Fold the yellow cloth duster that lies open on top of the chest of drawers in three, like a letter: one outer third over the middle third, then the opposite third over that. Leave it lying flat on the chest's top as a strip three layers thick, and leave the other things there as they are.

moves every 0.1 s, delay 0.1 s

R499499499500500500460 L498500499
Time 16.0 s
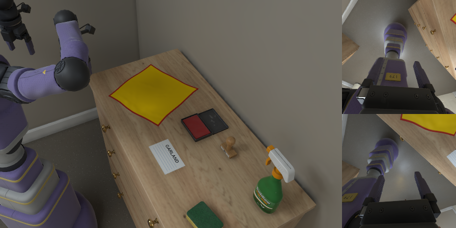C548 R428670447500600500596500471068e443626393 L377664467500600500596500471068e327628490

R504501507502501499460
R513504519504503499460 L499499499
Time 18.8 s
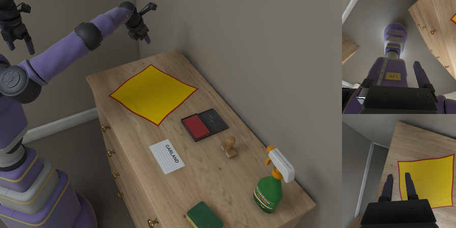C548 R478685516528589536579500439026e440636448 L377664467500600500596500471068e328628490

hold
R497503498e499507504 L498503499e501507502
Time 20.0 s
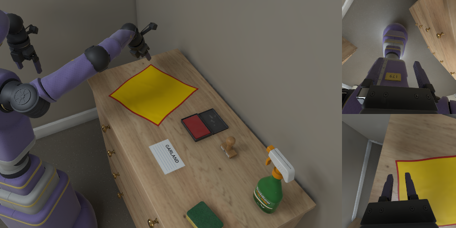C548 R478709516528589536579500439026e444659447 L377687467500600500596500471068e330653495

R498516498e502521502 L498517499e503522503
R498514498e502521502 L498515498e503521503
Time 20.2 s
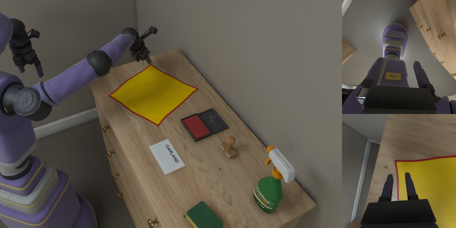C548 R478713516528589536579500439026e445663447 L377691467500600500596500471068e331658495

R498509498e501517502 L498511498e503516502
hold
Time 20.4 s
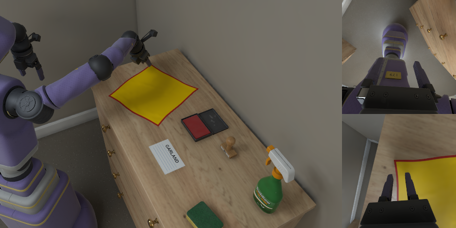C548 R478715516528589536579500439026e445666446 L377694467500600500596500471068e332661496

hold
R497499498
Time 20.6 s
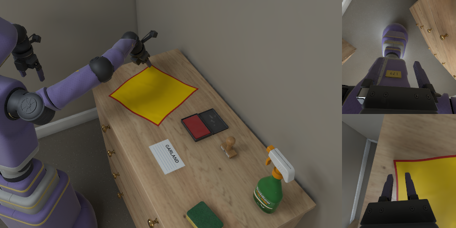C548 R478715516528589536579500439026e445666446 L377694467500600500596500471068e332661496

L499500499
hold
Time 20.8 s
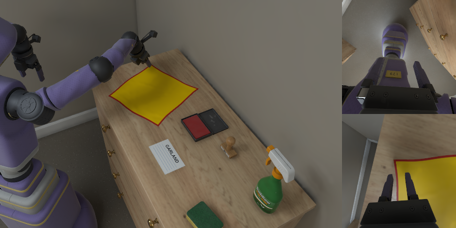C548 R478715516528589536579500439026e445666446 L377694467500600500596500471068e332661496

R499501499
R501505502501500499500
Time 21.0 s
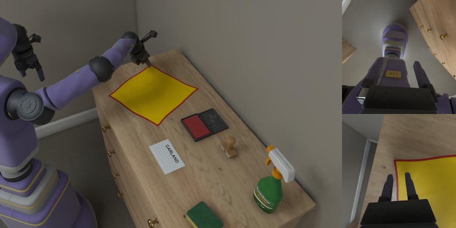C548 R478716516528589536579500439026e445666446 L377694467500600500596500471068e332661496

R502509504502500498500
R502509505503500498500
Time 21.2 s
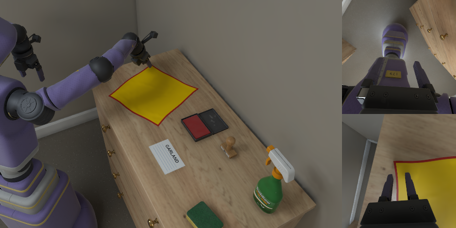C548 R479718518529588537579500439026e445668447 L377694467500600500596500471068e332661496

R502507503
R500503501
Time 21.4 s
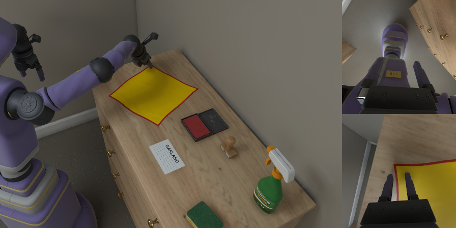C548 R480720519529588538579500439026e445669448 L377694467500600500596500471068e332661496

hold
hold
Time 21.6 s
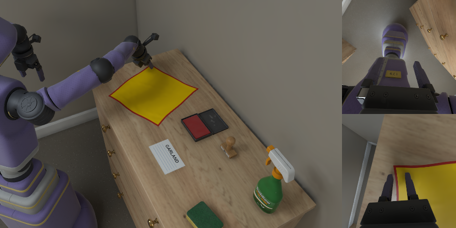C548 R480720519529588538579500439026e445669449 L377694467500600500596500471068e332661496

hold
R498501498
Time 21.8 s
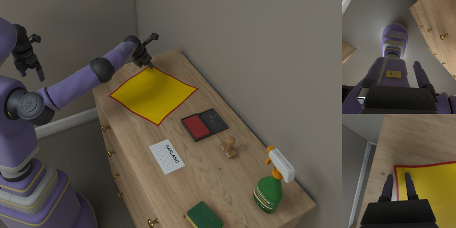C548 R480720519529588538579500439026e445669449 L377694467500600500596500471068e332661496

R498503498500500499500
R498504498
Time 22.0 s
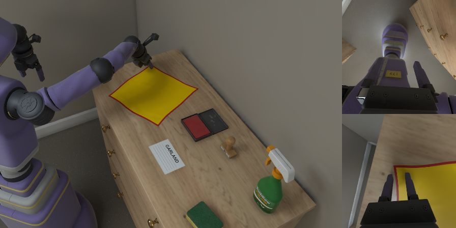C548 R480721519530587538579500439026e445669449 L377694467500600500596500471068e332661496

R497504498
R497505497
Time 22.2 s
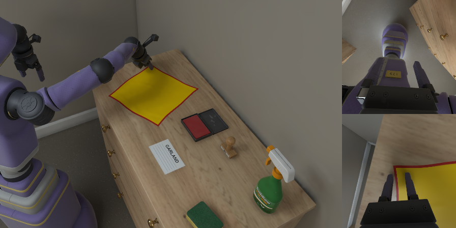C548 R480722519530587538579500439026e445670449 L377694467500600500596500471068e332661496

R498505497500499500500
R498499498500500500500
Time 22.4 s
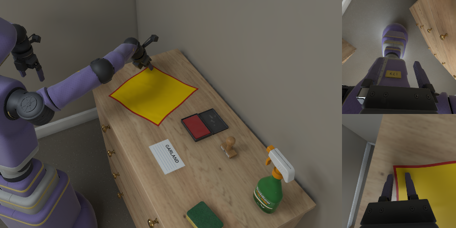C548 R480722519530587539580500440026e445670448 L377694467500600500596500471068e332661496

hold
hold
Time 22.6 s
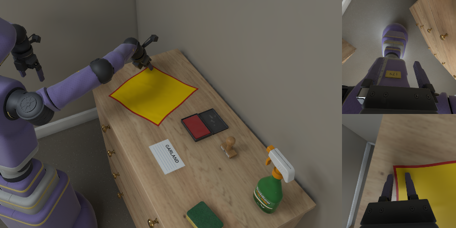C548 R480722519530587539579500439026e445670448 L377694467500600500596500471068e332661496

hold
hold
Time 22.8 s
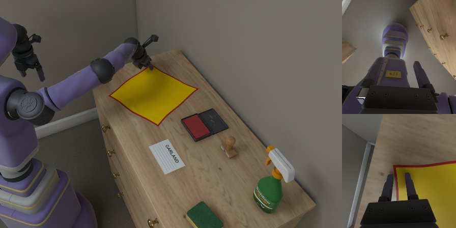C548 R480722519530587539579500439026e445670448 L377694467500600500596500471068e332661496

hold
R498499498500499500474
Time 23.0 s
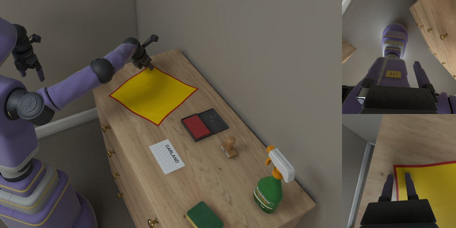C548 R480722519530587539579500439026e445670448 L377694467500600500596500471068e332661496

hold
hold
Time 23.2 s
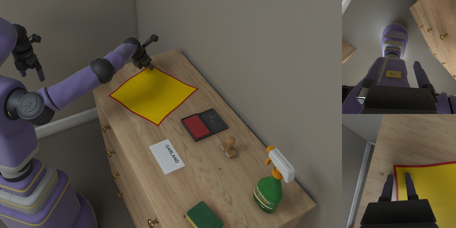C548 R480722519530587539580500440025e445670448 L377694467500600500596500471068e332661496

hold
hold
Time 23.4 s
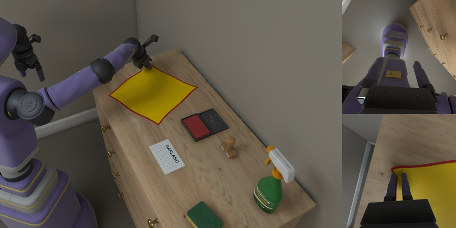C548 R480722519530587539580500440002e445670448 L377694467500600500596500471068e332661496

R498501498
hold
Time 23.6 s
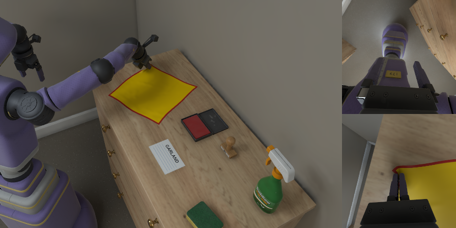C548 R480722519530587539580500440002e445670448 L377694467500600500596500471068e332661496

R498501498
hold
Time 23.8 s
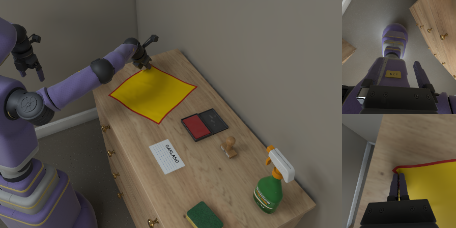C548 R480722519530587539580500440002e445670448 L377694467500600500596500471068e332661496

R498502498
hold
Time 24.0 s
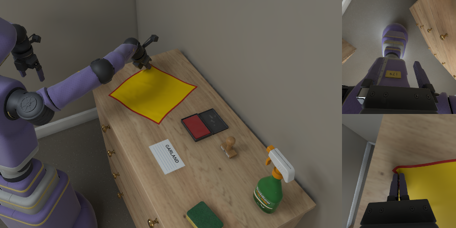C548 R480722519530587539580500440002e445670448 L377694467500600500596500471068e332661496

hold
R501490496500501500500
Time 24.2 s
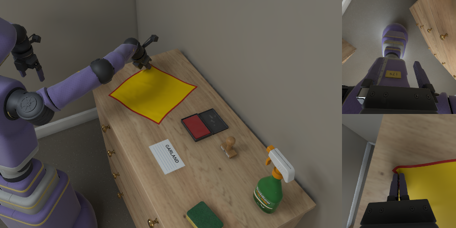C548 R480721519530587539580500440002e445670448 L377694467500600500596500471068e332661496

R505478493500502500500
R511471489500503500500
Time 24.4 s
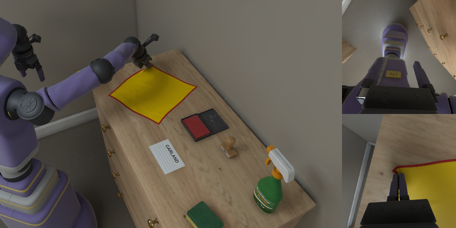C548 R482718518530587539579500439002e445668447 L377694467499600500596500471068e332661496

R517471484500504500500
R523479479501504499500
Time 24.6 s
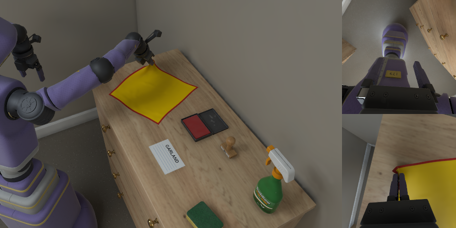C548 R486711515531587538577500436002e446667446 L377694467500600500596500471068e332661496

R528488476501505499500
R529500476500505499500
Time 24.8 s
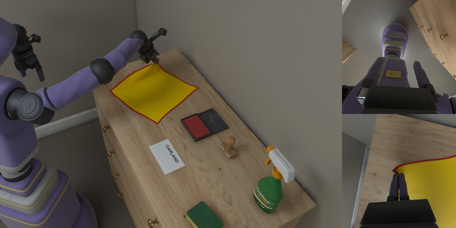C548 R492709510533587538575501434002e447667443 L377694467500600500596500471068e332661496

R527510478500505499500
R521517481501505499500
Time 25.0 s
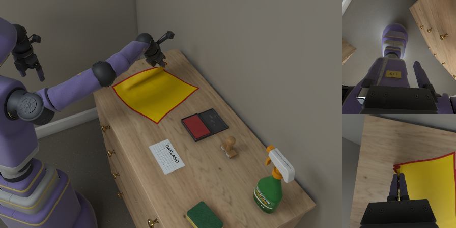C548 R500712504535587536572500431002e448669443 L377694467500600500596500471068e332661496

R515521485501504499500
R509520489500502499500
